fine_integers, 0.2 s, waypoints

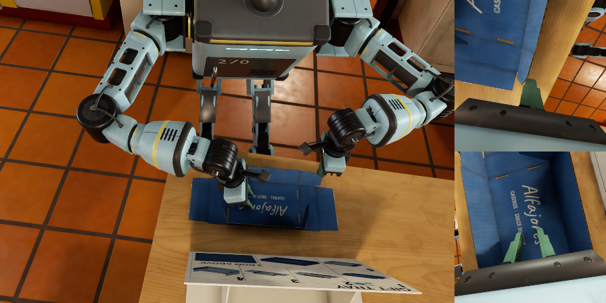R 505 -26 17, 4 43 -90, 100 -10 0, 30. L 429 187 28, 0 -1 -100, -99 10 0, 0. Base. Camera 982 -192 942, -56 11 -82, 6 99 9
50507,-2643,1662,-20820,-18840,-4689,2984,42930,18745,2830,21046,-23279,67,0,0,0,0

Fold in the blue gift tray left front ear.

50506,-2638,467,-20873,-18860,-4535,3000,44042,17601,2814,21034,-23262,45,21,-9,12,0
